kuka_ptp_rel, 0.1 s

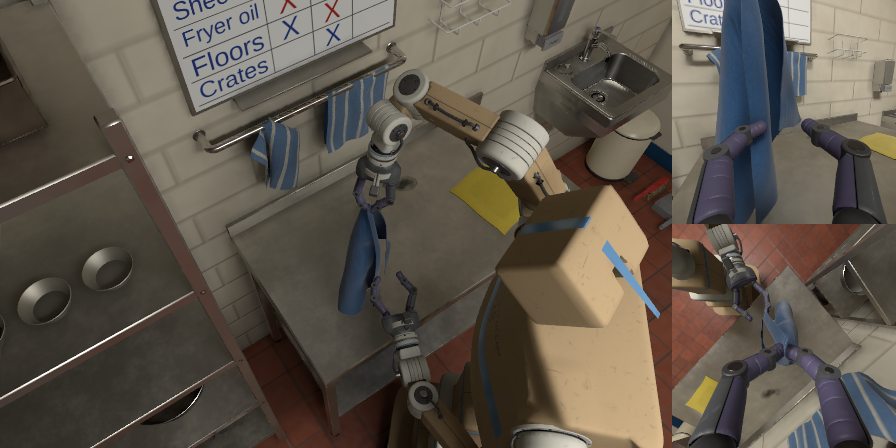R joints 158 -21 143 94 75 49 -137, 389 -226 1377, 10 14 -98, 99 -4 10, 0, tips 0 -5 146, 0 5 147. L joints 5 -7 -44 79 -22 12 87, 329 -193 1124, 40 -90 17, -92 -40 0, 40, tips 0 29 146, 0 -28 147. Torso joints 694. Camera 298 440 2299, 14 -55 -83, -98 -20 -3

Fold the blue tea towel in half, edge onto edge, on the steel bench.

R: PTP_REL {A1 -0.04, A2 -0.14, A3 -0.09, A4 0.22, A5 -0.07, A6 -0.17, A7 -0.21}
R: GRIP(0.4)
L: PTP_REL {A1 0.22, A2 0.07, A3 -0.13, A4 -0.16, A5 0.15, A6 0.14, A7 0.19}
L: GRIP(40.2)
SET_torso({t1 0.9})
